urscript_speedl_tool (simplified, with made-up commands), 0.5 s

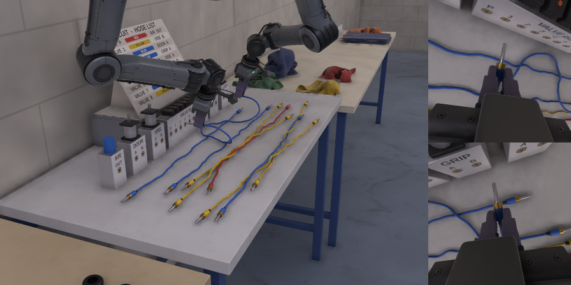R 85 532 1787, -29 94 18, 50 -1 86, 12. L -66 531 1465, -21 89 40, 32 -33 89, 12. Base. Camera 625, -1 38 92, 100 3 0

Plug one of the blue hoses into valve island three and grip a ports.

right: speedl(in_tool([0.006, -0.019, 0.018, 0.06, 0.00, -0.16]), a=5)
right: rq_move(255)
left: speedl(in_tool([0.005, 0.014, 0.021, -0.06, -0.04, 0.13]), a=5)
left: rq_move(254)
set_base([0.000, 0.000, 0.000])
